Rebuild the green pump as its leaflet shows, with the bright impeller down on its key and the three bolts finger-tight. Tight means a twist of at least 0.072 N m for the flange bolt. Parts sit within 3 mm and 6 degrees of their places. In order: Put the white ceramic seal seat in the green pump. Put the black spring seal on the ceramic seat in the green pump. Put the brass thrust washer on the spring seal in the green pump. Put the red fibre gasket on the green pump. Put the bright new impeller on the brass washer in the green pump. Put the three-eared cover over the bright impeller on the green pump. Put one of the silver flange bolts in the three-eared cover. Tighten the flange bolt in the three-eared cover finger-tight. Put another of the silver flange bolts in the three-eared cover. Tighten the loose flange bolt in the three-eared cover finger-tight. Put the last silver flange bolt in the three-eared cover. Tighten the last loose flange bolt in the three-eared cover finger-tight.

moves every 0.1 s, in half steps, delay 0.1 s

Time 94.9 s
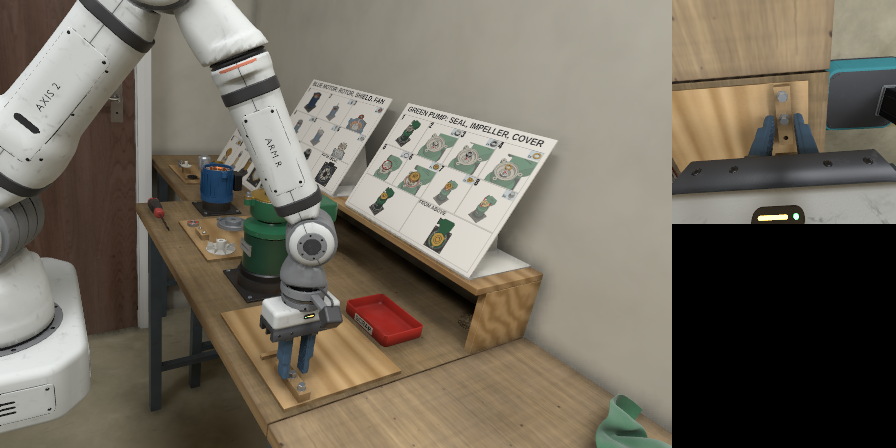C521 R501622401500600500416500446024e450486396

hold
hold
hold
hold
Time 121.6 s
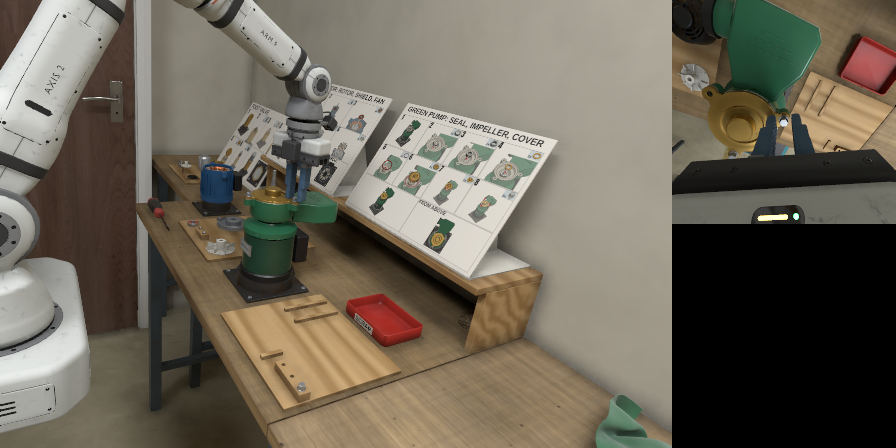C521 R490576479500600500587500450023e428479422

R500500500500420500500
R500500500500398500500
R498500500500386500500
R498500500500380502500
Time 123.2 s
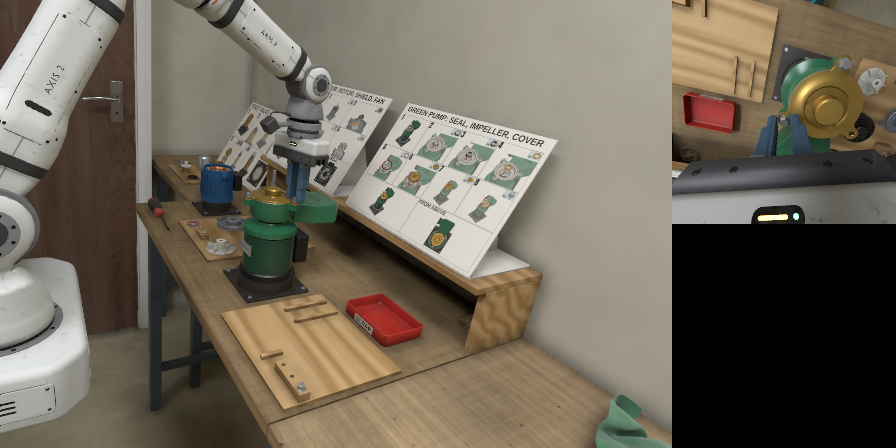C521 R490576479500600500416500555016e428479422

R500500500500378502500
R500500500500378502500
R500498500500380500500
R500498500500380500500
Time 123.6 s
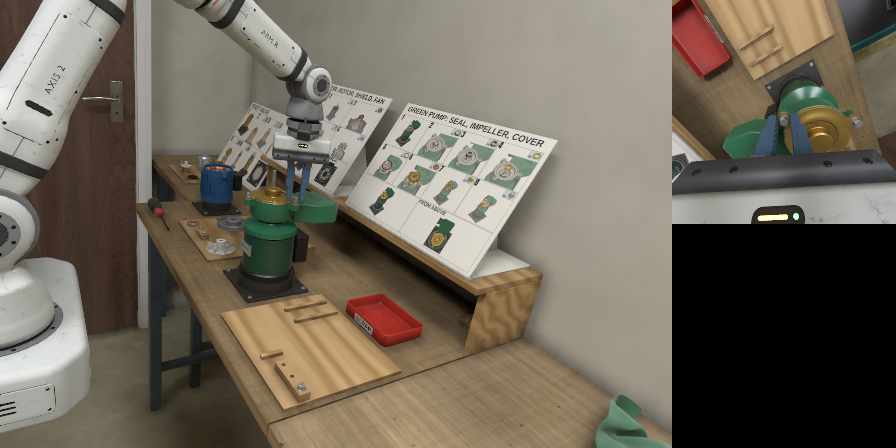C521 R490576479500600500406500465016e428479422

R500500498500378500500
R500500500500378500500
R500500500500384500500
R500498500500406500500
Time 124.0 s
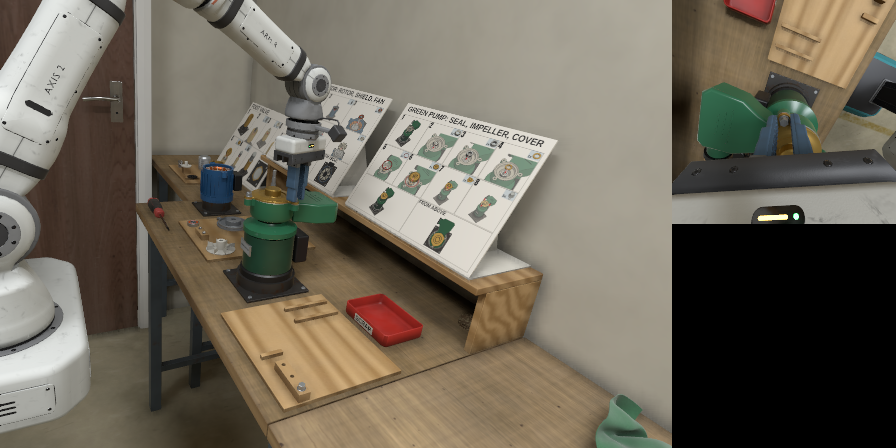C521 R490576479500600500463500407016e428479422

R500500500500434500484
R500500500500462500500
R500500500500480500500
hold
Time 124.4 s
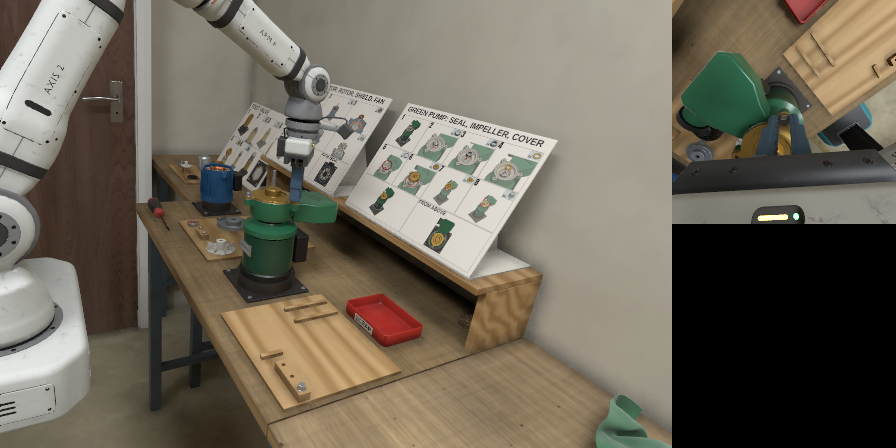C521 R490576479500600500495500400010e427479422

hold
hold
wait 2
R500500500500536500500
R500500500500572500500
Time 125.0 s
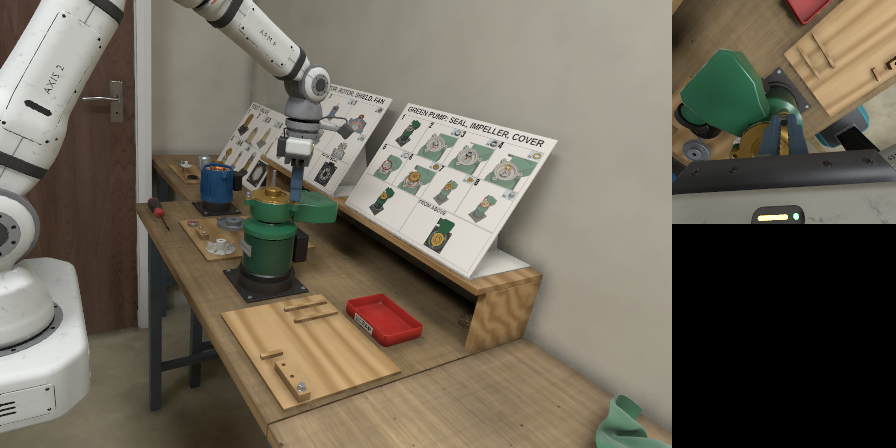C521 R490576479500600500495500400009e428479422

R500500500500598500500
R500500500500608500500
R500500500500614498500
R500498500500616498500
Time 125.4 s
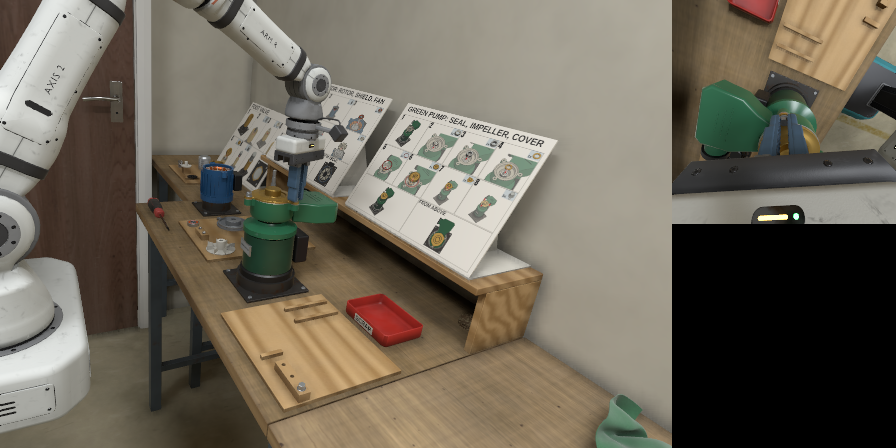C521 R490576479500600500441500420009e428479422

R500498500500616498500
R500498500500616500500
R500498500500616500500
R500498500500616498500
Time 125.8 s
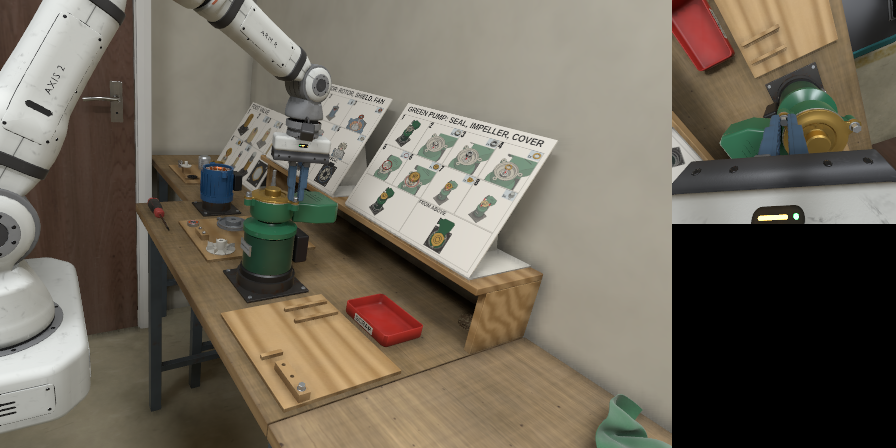C521 R490576479500600500401500487009e428479422

R500498500500616498500
R500498500500616498500
R500498500500616500500
R498498500500616498500
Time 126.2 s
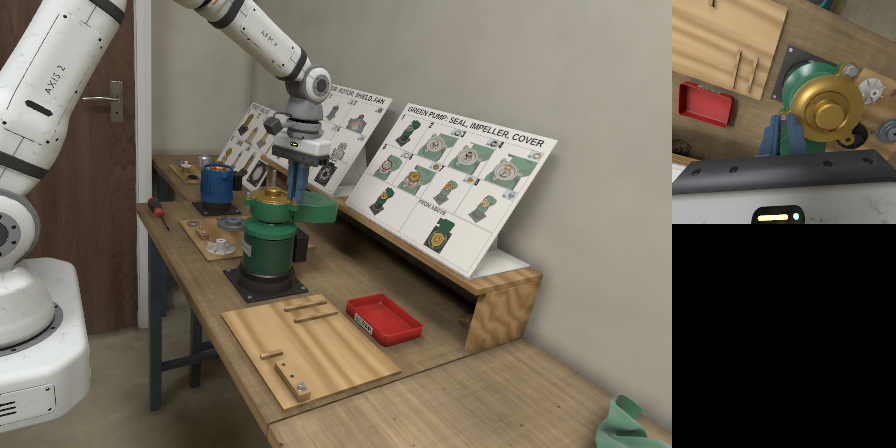C521 R490576479500600500422500562009e428479422

R498498500500616498500
R498498500500616498500
R498498500502616500500
R498498500502612500500
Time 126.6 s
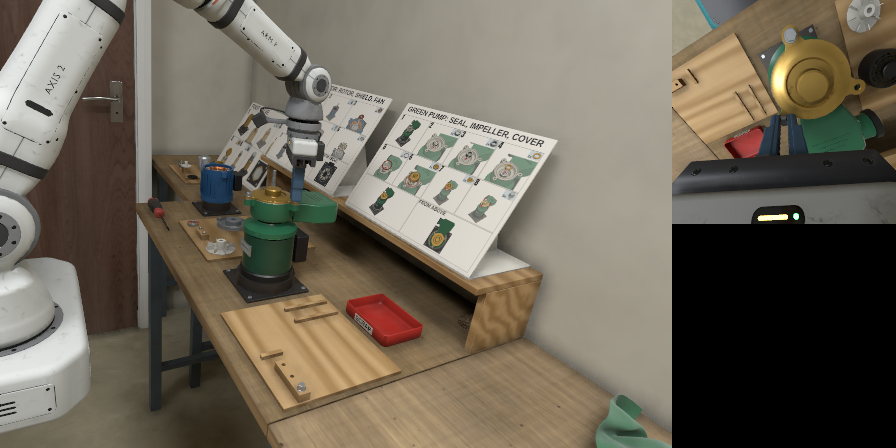C521 R490576479500600500491500600009e428479422

R498498500500594500500
R498498500500574500500
R498498500500562498500
R498498500500560498500
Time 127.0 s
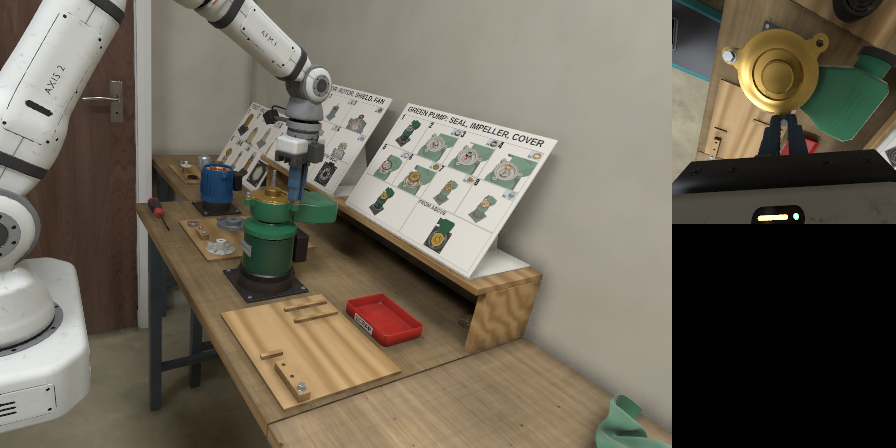C521 R490576479500600500554500584009e428479422

R498498500500554500500
R500498502500544500500
R500498500500526500500
hold
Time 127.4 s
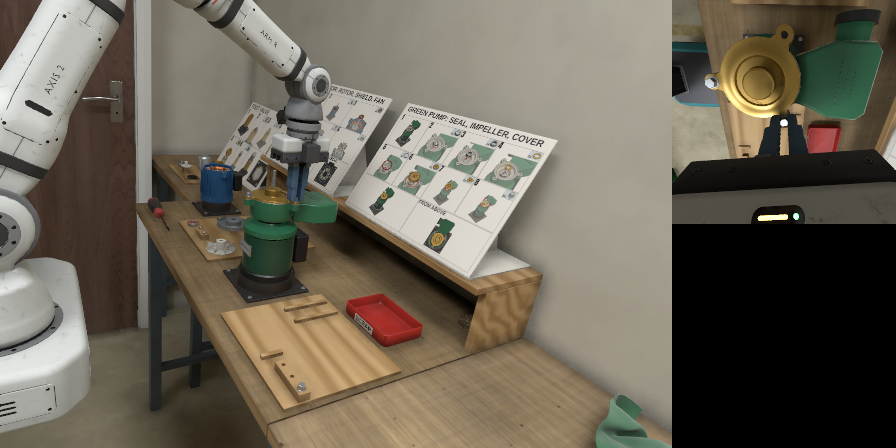C521 R490576479500600500581500559009e428479422

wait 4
R500496500
hold
hold
R500496500500536500500
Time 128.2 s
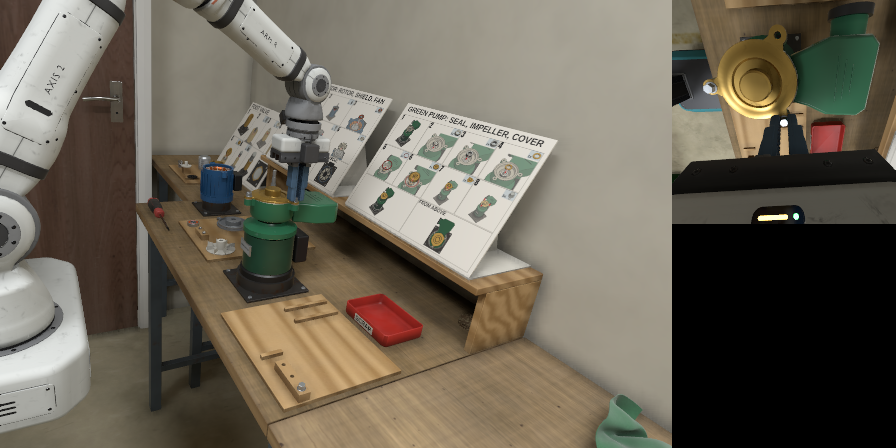C521 R490576479500600500583500556009e428479422

R500496500500568500500
R500496500500576498500
R500496500500564498500
R500498500500558498500
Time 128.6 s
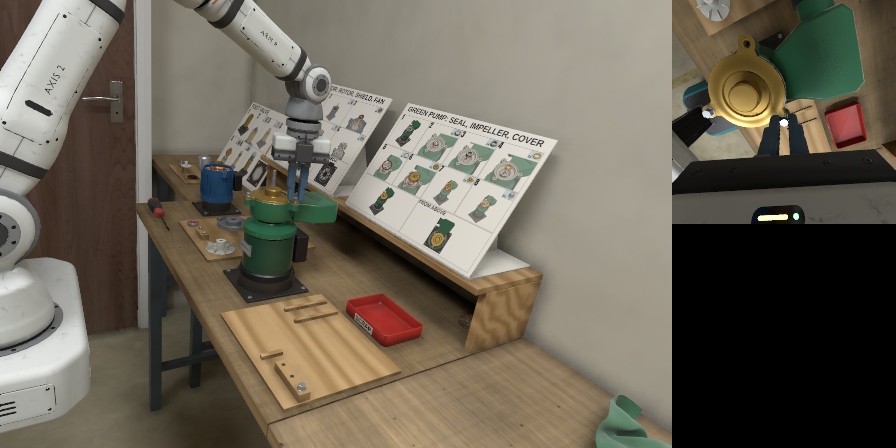C521 R490576479500600500598500519010e428479422

R500498500502558500500
R500498500500560500500
R500498500500558500500
R500498500500552498500
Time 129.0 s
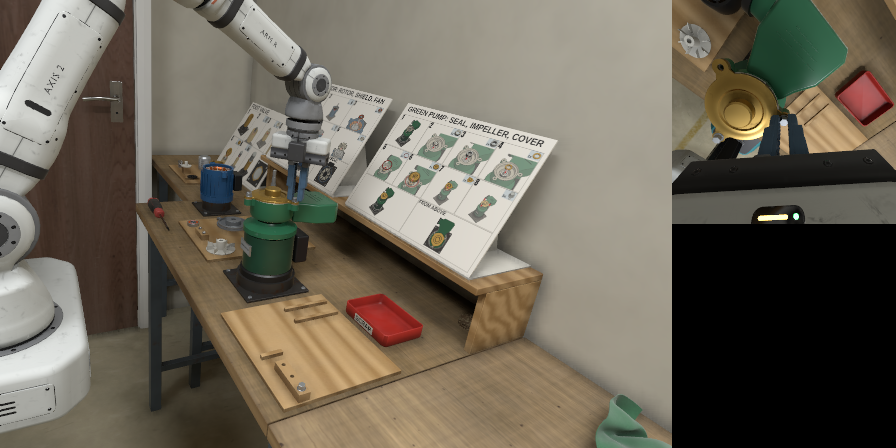C521 R490576479500600500598500478009e428479422

R500498500500542498500
R500498498500526500500
hold
hold
